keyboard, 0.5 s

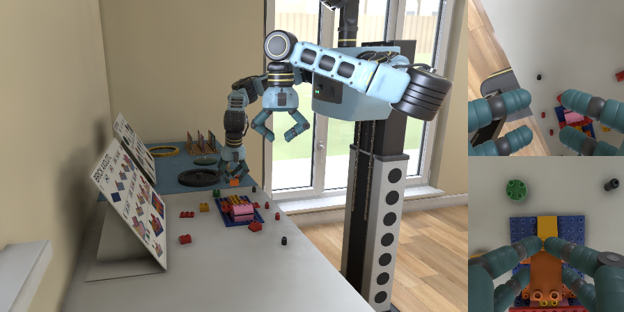R -11 406 1182, -5 96 26, 98 0 20, 1, tips 19 -11 128, 19 6 126, -19 21 131, -19 -21 131. L 106 194 806, 0 100 -1, -100 0 9, 22, tips 19 19 109, 19 -19 109, -19 -19 109, -19 19 109. Base. Camera 511, 0 27 96, 100 1 0

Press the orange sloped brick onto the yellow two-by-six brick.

R> d5 f32 s10
